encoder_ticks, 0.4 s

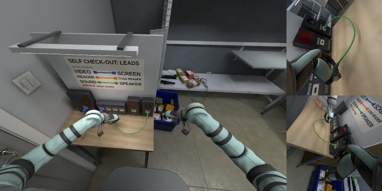R joints 23 37 -31 119 68 -87 18, 408 -123 129, 12 -7 -99, 56 83 0, 15, tips 15 20 90, 14 58 92, 5 36 62. L joints 13 46 -31 107 56 -59 -3, 430 233 35, 22 18 -96, -61 79 1, 1, tips 15 -28 90, 16 -46 91, 5 -37 53. Torso joints 371. Base. Camera 85 6 655, 70 5 -71, 7 -100 0
2312,2468,1693,3400,2824,1057,2255,15,15,20,90,14,58,92,5,36,62,2193,2568,1693,3261,2682,1377,2012,1,15,-28,90,16,-46,91,5,-37,53,371,0,0,2048

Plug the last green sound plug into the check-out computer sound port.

2311,2468,1693,3400,2823,1057,2254,15,15,20,90,14,58,92,5,36,62,2324,2625,1606,3168,3052,1388,1582,0,16,-38,85,18,-36,86,5,-37,53,371,0,0,2048
